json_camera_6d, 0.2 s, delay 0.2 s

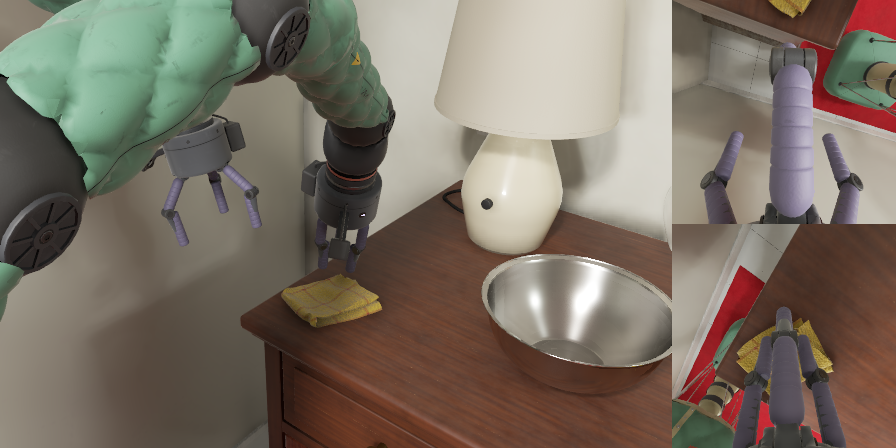R 2 46 928, -10 71 70, 89 -24 38, 31. L -157 5 914, 22 89 39, 10 38 -92, 102. Camera 1413, 1 -88 -47
{"right": {"position": [0.002, 0.046, 0.928], "rotation": [-0.435, -0.662, 0.611, 0.895, -0.239, 0.378], "gripper": 0.031}, "left": {"position": [-0.157, 0.005, 0.914], "rotation": [0.971, -0.240, 0.006, 0.100, 0.380, -0.919], "gripper": 0.102}}

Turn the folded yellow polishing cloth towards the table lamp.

{"right": {"position": [0.000, 0.046, 0.932], "rotation": [-0.144, -0.628, 0.764, 0.975, 0.041, 0.218], "gripper": 0.031}, "left": {"position": [-0.157, 0.005, 0.914], "rotation": [0.971, -0.240, 0.006, 0.100, 0.380, -0.920], "gripper": 0.102}}
